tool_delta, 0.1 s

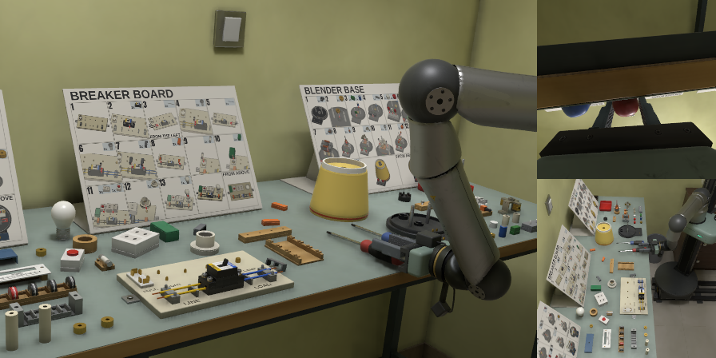R 273 464 1276, -66 5 75, -75 -1 -66, 42. Camera 500, 2 27 96, 100 -9 0

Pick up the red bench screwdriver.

R506500500500500499500
